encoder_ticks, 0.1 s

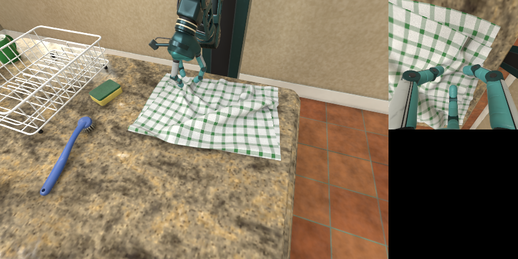R joints -6 22 126 -15 -109 -168, 477 16 61, 0 0 -100, -96 27 0, 45, tips 0 -30 152, 27 16 152, -27 16 152. Torso joints 675. Camera 988 247 498, -57 -24 -79, -34 94 -4
1979,2297,3477,1882,810,140,45,0,-30,152,27,16,152,-27,16,152,675

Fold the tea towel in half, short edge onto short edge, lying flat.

2032,2270,3504,1903,813,124,13,0,-14,146,7,4,143,-6,4,143,675
